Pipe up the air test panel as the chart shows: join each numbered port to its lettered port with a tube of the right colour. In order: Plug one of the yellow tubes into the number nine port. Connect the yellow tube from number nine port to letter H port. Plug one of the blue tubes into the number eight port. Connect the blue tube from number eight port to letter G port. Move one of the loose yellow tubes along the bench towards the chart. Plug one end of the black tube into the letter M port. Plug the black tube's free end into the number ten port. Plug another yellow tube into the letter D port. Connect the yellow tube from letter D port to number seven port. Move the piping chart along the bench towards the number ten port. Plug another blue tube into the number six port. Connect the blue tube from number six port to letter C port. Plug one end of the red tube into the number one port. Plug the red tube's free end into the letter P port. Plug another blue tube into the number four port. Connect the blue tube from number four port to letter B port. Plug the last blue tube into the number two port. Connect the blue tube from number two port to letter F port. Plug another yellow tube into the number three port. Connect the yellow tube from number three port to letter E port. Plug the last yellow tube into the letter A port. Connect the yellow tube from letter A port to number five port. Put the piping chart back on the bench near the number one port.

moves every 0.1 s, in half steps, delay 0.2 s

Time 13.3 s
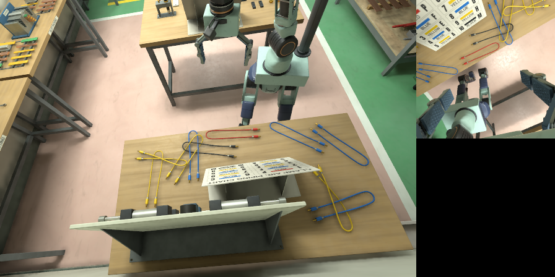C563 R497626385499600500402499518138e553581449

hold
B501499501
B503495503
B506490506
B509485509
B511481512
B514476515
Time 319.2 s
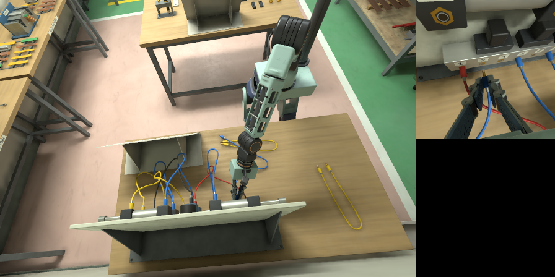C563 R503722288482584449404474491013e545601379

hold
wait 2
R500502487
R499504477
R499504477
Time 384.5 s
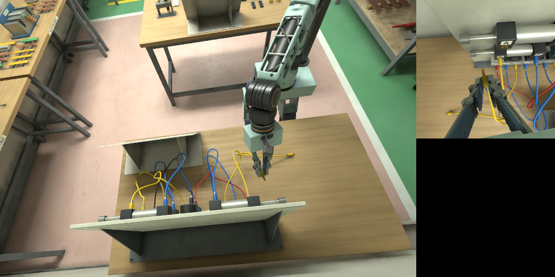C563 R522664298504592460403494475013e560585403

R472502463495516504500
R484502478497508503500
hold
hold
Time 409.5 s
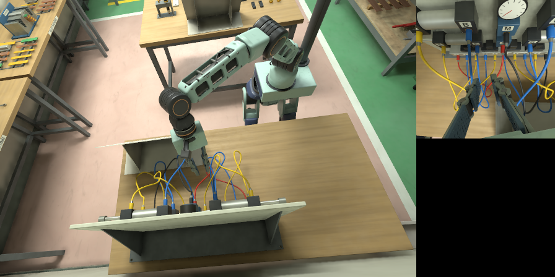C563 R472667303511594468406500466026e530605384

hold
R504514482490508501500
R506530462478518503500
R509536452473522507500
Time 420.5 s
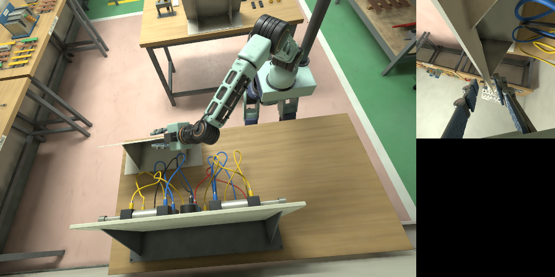C563 R422675338420555524508549413036e531604384

R475518507
R491506503
hold
hold
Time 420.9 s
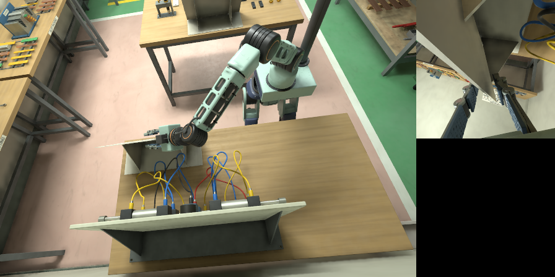C563 R414680340420555525507550414036e525609382

hold
R499502498500500500464
R501502496
hold
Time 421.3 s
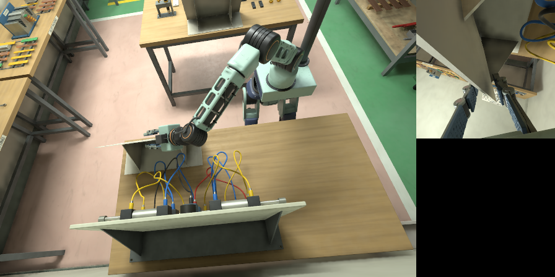C563 R414680340420555525507550413036e525609382

hold
hold
R501500502
R507490508502500499500
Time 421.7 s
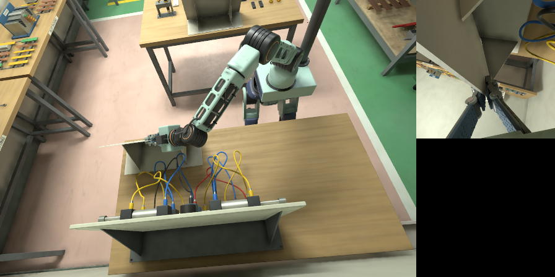C563 R414680340420555525507550413003e525609382

R519482519504500501500
R542478524504500501500
R563480525504500501500
R582488525
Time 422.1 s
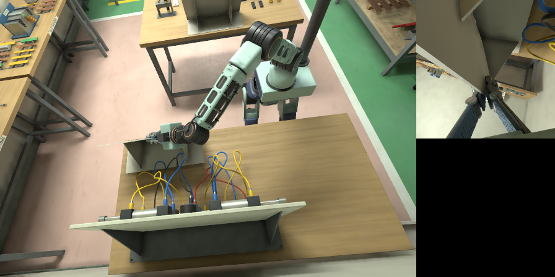C563 R417679343420554525508551414003e527607383

R597496524504502501500
R604498519
R607498516502502499500
R606498514
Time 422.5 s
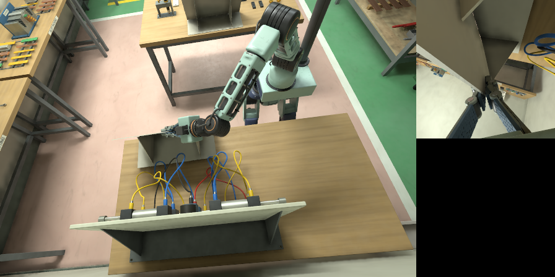C563 R435677348420553526508553415003e538597388

R606498514
R607498510
R605498510
R605498510
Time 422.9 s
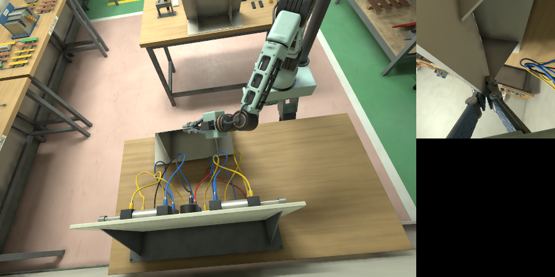C563 R458677351420554526508552415003e549590394

R608498507
R608500507
R608500505
R606500506
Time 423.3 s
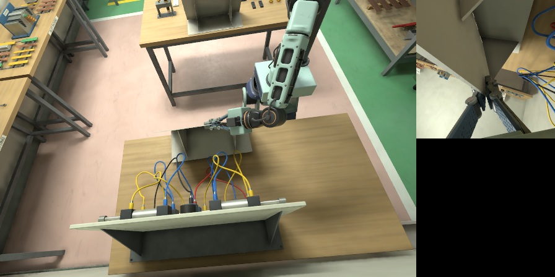C563 R481677353420554526508552415003e558586400

R602500503
R597500500
R589500499
R575502497e508502491
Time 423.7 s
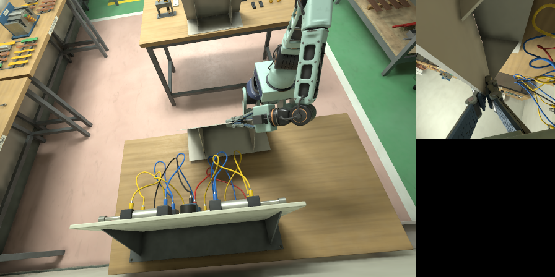C563 R504677354420554526508552415003e564584403

R564502497
R549502496
R540500495
R522500497
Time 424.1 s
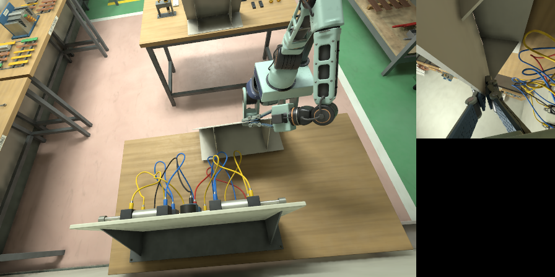C563 R519677354420554526507552415003e567584403

hold
hold
hold
R490500484503502501500
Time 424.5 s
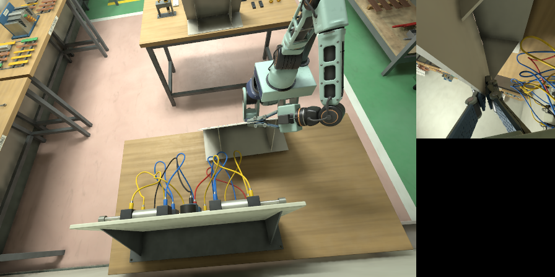C563 R523678353420554526507552415003e568584402

R482502466
R473506446501504502500
R472506431501504502500
R478506417501504502500
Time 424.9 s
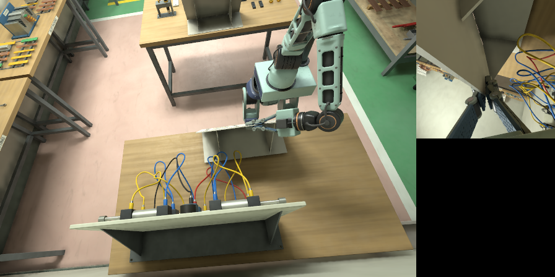C563 R520678348421554528506553415003e567586398

R487504405
R500502407
R512500418
R516500431
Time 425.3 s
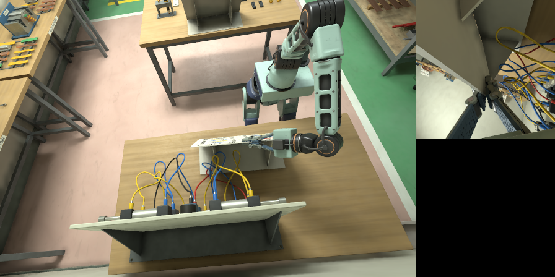C563 R516679330422553532502554416003e564594383

R518500441
R516498454
R512498468
R507498483
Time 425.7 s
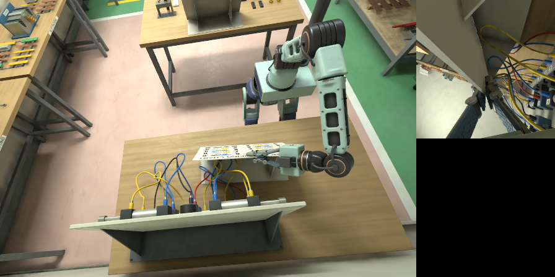C563 R519679316422553532502554416003e565602372

hold
hold
hold
R508500491498498501500
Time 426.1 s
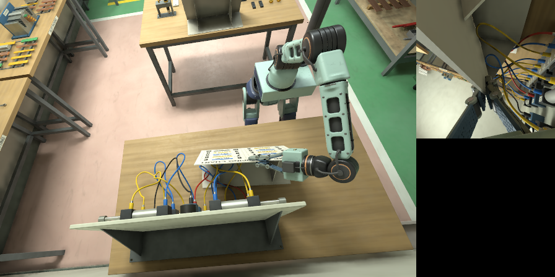C563 R521679313421553531503553415003e566604370

R517500482496498501500
R524500473494498500500
R527500468494496500500
R525500468494496500500
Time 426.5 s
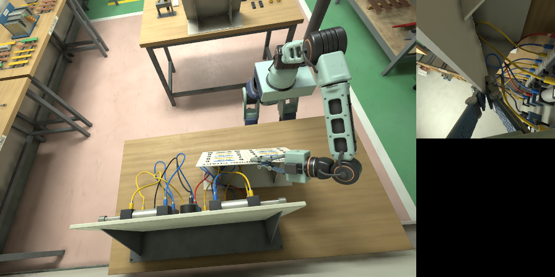C563 R523679310421554530503552415003e567605369

R523502473494496500500
R516502480494496500500
R510504486
hold
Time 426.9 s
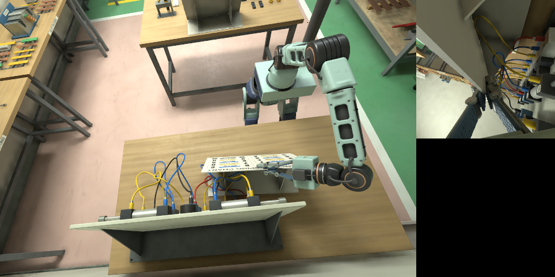C563 R528680305422555529503549413003e569609365

R502502495496496501500
hold
R501500497496496501500
hold
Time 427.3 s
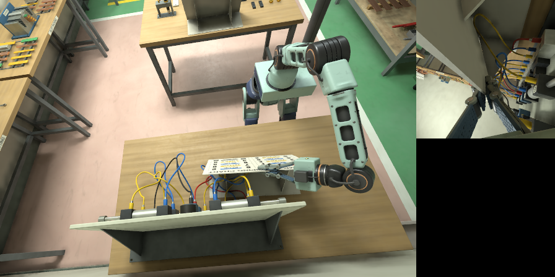C563 R529681304422555528504549413003e570610364

hold
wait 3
R499500498496498501524
hold
hold
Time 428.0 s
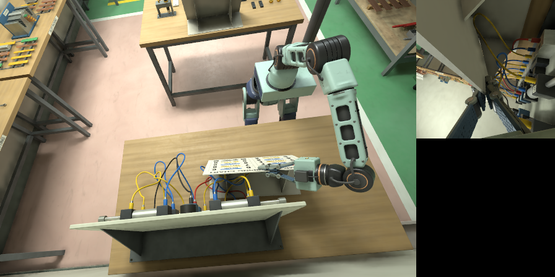C563 R529681304421556527504548413003e570609365

hold
R501500502500498500500
hold
R500500500
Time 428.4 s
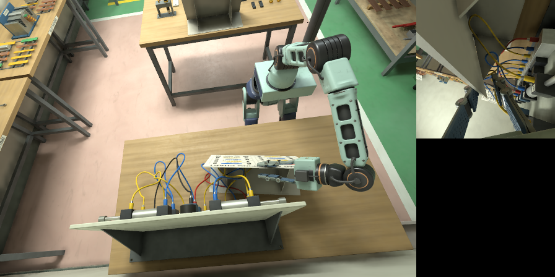C563 R529681303421556526504547412030e570609365

hold
hold
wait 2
R504500511500510500500
R507500521502518499500
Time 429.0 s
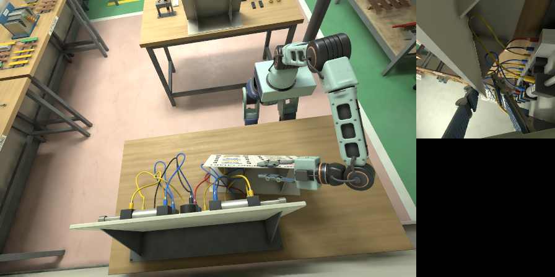C563 R529680303421556526505547412030e570609366

R505502515502514499500
R502500506
hold
hold
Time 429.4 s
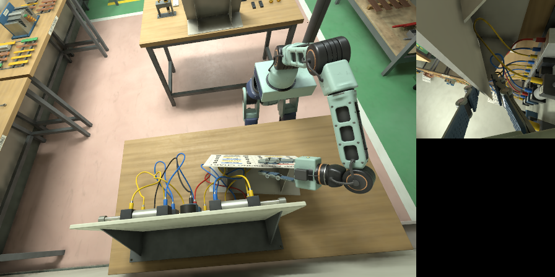C563 R530681306424556532497548412030e570610364

hold
hold
hold
R498500501
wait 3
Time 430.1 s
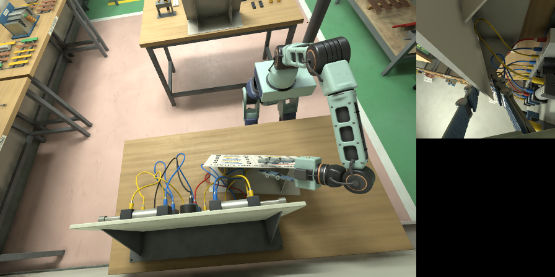C563 R530681306424556533497548412030e570610364

R500500500500500500470
hold
hold
hold
hold
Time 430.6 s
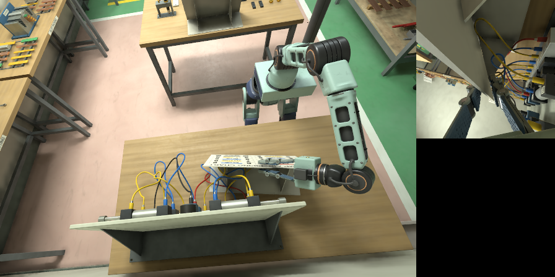C563 R530681307424556533497548412015e570610364

hold
hold
hold
hold
R487500494497504499500
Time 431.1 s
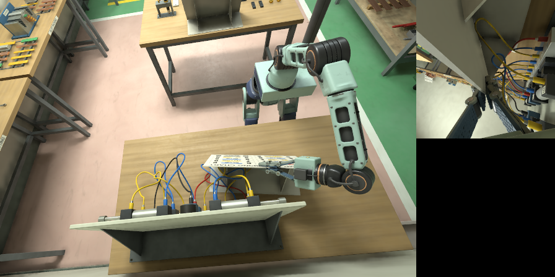C563 R530680307424555534496548412003e570610364

R475500488497508499500
R468500486497512499500
R471502489497510499500
R483500493
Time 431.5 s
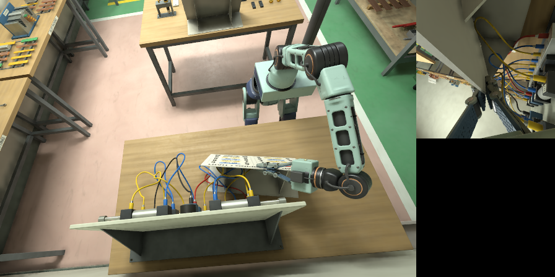C563 R526680305426555537492548413003e569613362

hold
hold
R499500498497498499522
hold
hold
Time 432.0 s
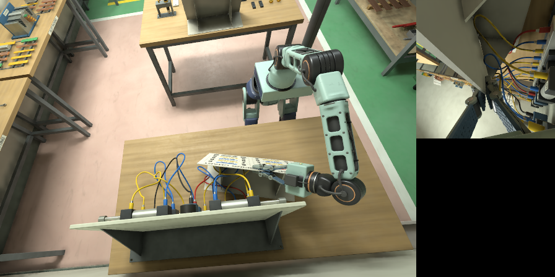C563 R524680304427555540488548413003e567616360

hold
hold
hold
hold
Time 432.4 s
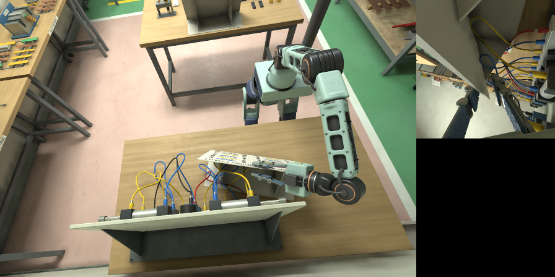C563 R523680304427556539489547413028e567615360

hold
R500500500500500500472
hold
hold
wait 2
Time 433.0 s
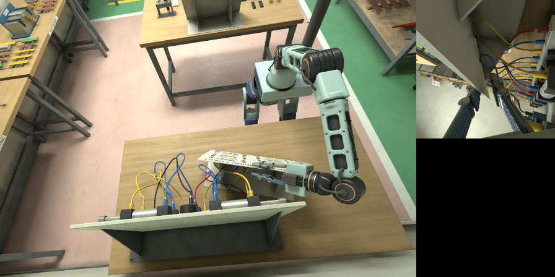C563 R523680304427556539489547413018e567615360

hold
R501502491497494499500
R504502480497490499500
R507502472499488498500
